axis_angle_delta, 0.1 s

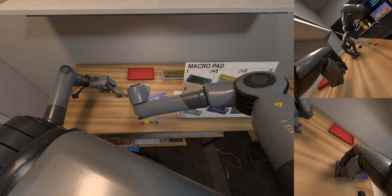R 445 192 41, 0 -1 -100, 99 16 0, 7, tips 17 35 123, 25 59 124, 6 58 124, -13 41 58. L 420 359 66, 25 -47 -85, -40 75 -53, 0, tips 23 -44 81, 23 -47 124, 6 -44 75, -13 -41 67. Head 22 56. Camera 116 27 596, 52 21 -83, 37 -93 0

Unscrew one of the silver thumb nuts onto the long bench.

right position: 0.1 -0.2 0.1; rotation: 0.03 0.01 1.00 13.5; gripper: 0.0; thumb: 0.1 0.8 -0.2; index: 0.0 -0.5 -0.2; middle: 0.0 -0.2 -0.1; ring: 0.0 0.1 -0.2
left position: 0.0 0.0 -0.1; thumb: 0.0 0.0 0.0; index: 0.0 0.1 0.0; middle: 0.0 0.0 0.1; ring: 0.0 0.0 0.0
